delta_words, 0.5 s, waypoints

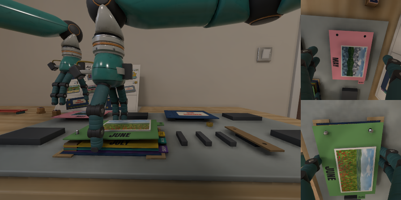R -84 81 227, -1 100 1, 2 -1 100, 105, tips 0 -63 146, 12 59 147, -12 59 147. L -284 35 403, -1 100 0, 1 0 100, 126, tips 0 73 145, 12 -71 147, -12 -71 147. Base. Head 1 6. Camera 118, 0 10 99, 100 0 0

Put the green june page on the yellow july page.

R down 2 tipaway 0 close 2t500499500i500500501m500500501 L near 1 close 1t500500500i500500500m500500500 B500500500 E501500
